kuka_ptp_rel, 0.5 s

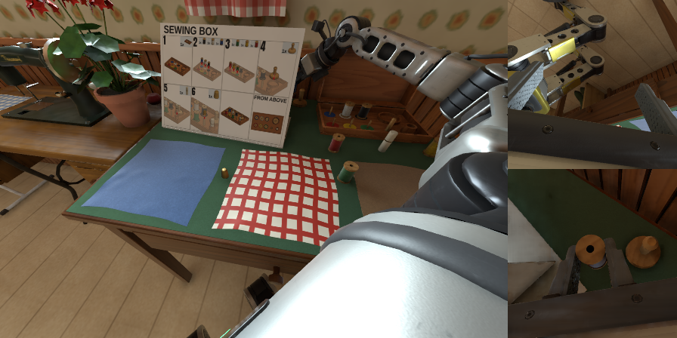R joints 88 82 -77 81 -87 56 -8, 540 -524 891, 70 7 -71, 10 -100 0, 29. L joints 69 118 -51 134 133 -94 -81, 191 334 893, -8 -36 -93, 97 -23 0, 110. Torso joints 230. Base. Head -35 46. Camera 106 -46 1104, 57 -40 -72, -57 -82 0

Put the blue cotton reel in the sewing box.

R: PTP_REL {A1 -1.22, A2 10.70, A3 0.22, A4 15.62, A5 -15.23, A6 0.54, A7 25.89}
R: GRIP(25.7)
